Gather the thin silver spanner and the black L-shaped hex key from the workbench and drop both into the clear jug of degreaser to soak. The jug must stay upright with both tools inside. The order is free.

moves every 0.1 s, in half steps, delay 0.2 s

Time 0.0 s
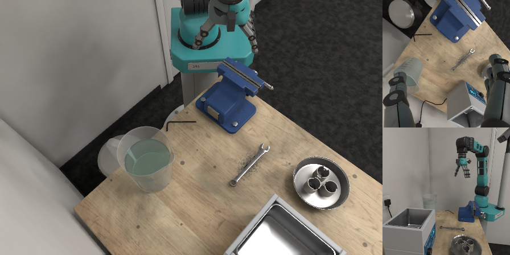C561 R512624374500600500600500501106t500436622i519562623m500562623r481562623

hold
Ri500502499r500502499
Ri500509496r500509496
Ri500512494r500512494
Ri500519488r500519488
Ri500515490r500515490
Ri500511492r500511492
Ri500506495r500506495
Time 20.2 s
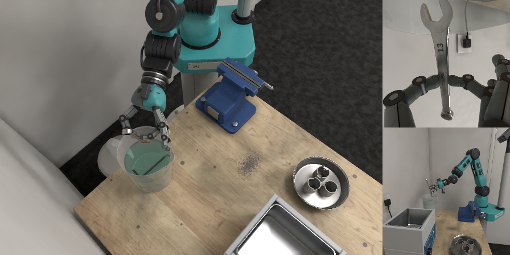C561 R462654331475531408596500473007t500486608i519565622m500508609r481566621

Rt500499500m500501500
Rt500498500i500505498m500504500r500505498
Rt500495499i500511494m500508500r500511494
Rt500492500i500512494m500510500r500512493
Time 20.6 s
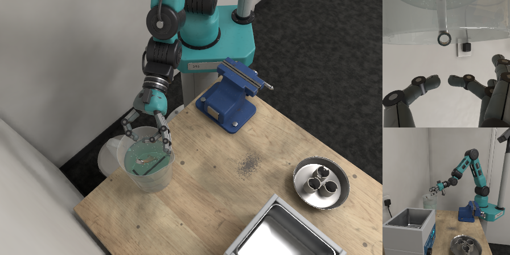C561 R462658331475531408596500473009t500485608i519565621m500509609r481566621

Rt500494500i500511493m500509500r500511493
Rt500497500i500510493r500509493
Rt500502500i500508494m500499500r500508494
R502488506t500499500i500506495m500501500
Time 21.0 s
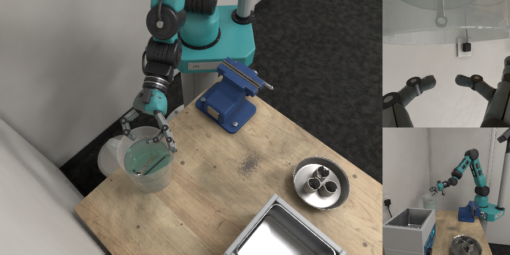C561 R462658331475531408596500473025t500479608i519578615m500519609r481579614

R503472518t500495500m500505500
R510456540t500491501i500501499m500509500r500502499
R515448561t500489501i500503497m500511501
R521444576t500488505i500503497m500512505
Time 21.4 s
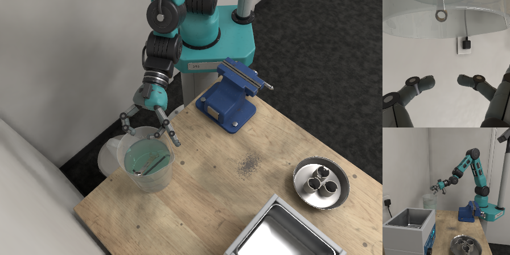C561 R462654333475531408596500473030t500477608i519584611m500522609r481586609

R521448583t500488508m500512509
R519456573t500489510i500502498m500508510r500501499
R515464558t500492508m500508508
R510474540
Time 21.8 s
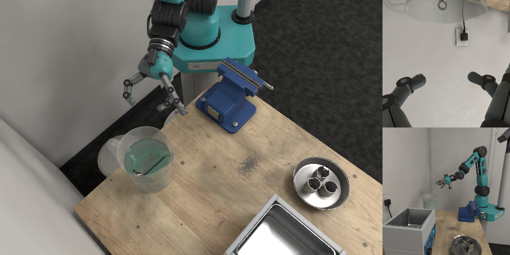C561 R467643349475531408596500473057t500464614i519584611m500536616r481585610

R506482528i500502498m500502502
R503490515
hold
Ri500502498
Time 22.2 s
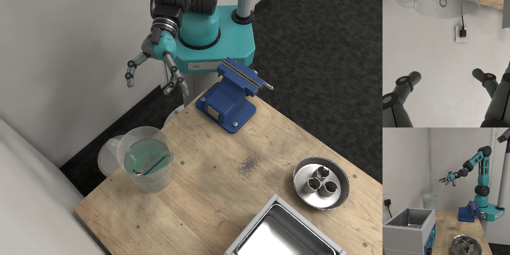C561 R469638357475531408596500474070t500457620i519583611m500542622r481585610

Rt500499500
Rt500499500
Ri500502498
hold
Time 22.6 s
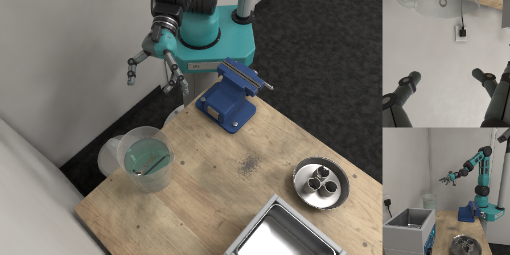C561 R469638357475531408596500474070t500457620i519583612m500542622r481585610

Ri500502498
Ri500502498
Ri500502498
hold
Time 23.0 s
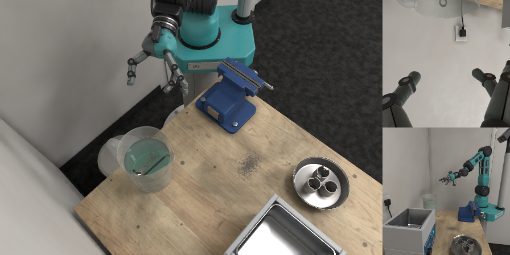C561 R469638357475531408596500474070t500457620i519581613m500542622r481585610

hold
Ri500504497
hold
hold
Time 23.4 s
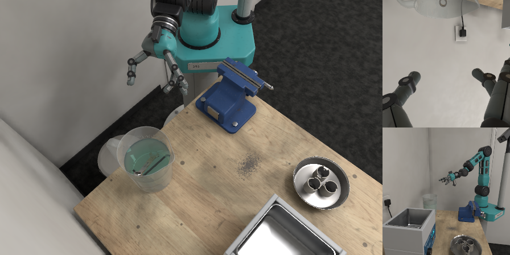C561 R469638357475531408596500474070t500457620i519580614m500542622r481585610

Ri500503497
Ri500503497
Ri500503497
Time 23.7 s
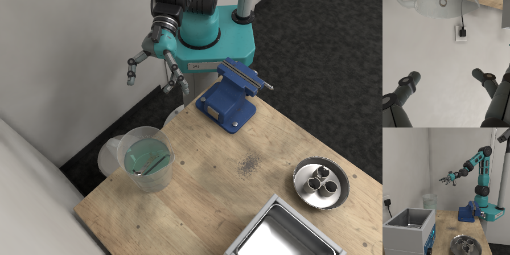C561 R469638357475531408596500474070t500457620i519583611m500542622r481585610

done
